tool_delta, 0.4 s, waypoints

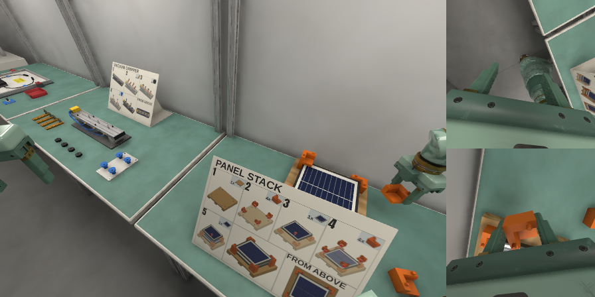R 575 500 345, 2 100 -4, 4 -4 -100, 50. L -415 300 237, 0 100 0, 97 0 26, 77. Base. Camera 615, 0 66 75, 100 0 0

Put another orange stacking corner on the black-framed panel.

R458428485503498563490 L500500500500500500500 B500500500
